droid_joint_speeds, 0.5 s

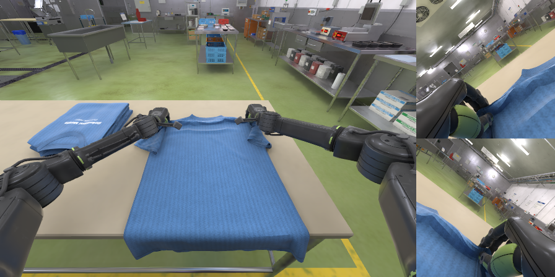R joints 88 31 -104 69 -158 36 -96, 750 -198 828, 51 0 -86, 86 0 51, 0, tips 16 46 121, 23 59 126, 4 57 125, -13 52 122, -28 54 110. L joints 72 35 -77 79 17 -46 67, 721 192 827, 50 0 -86, -86 0 -50, 0, tips 17 -46 121, 19 -62 126, 5 -57 125, -12 -53 122, -28 -56 109. Torso joints 273. Base. Head 0 40. Camera 109 0 1252, 76 0 -65, 0 -100 0

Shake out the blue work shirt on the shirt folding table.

[0.17, 0.02, -0.04, 0.06, 0.22, 0.04, -0.14, 1.00, 0.000, 0.000, 0.000, 0.000, 0.000, 0.000, 0.000, 0.000, 0.000, 0.000, 0.000, 0.000, 0.000, 0.000, 0.000, 0.15, 0.02, 0.00, 0.05, 0.18, -0.09, -0.11, 1.00, 0.000, 0.000, 0.000, 0.000, 0.000, 0.000, 0.000, 0.000, 0.000, 0.000, 0.000, 0.000, 0.000, 0.000, 0.000, -0.076, 0.000, 0.000, 0.000, 0.00, 0.00]
